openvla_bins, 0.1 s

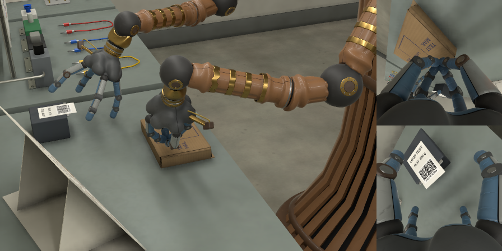R -332 -78 1764, -51 83 24, 80 35 48, 195, tips 0 -109 179, 109 0 179, 0 108 179, -109 0 179. L -59 35 1542, -11 57 81, 29 80 -52, 5, tips 0 12 177, 10 0 177, 0 -13 177, -10 0 177. Base. Camera 847, -4 -88 -47

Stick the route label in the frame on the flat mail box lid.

128 128 128 128 128 128 255 128 131 128 128 128 128 128 127 127 128 128 128 128 128 128 128 128 128 0 128 128 128 128 128 128 128 128 128 128 128 128 128 128 128
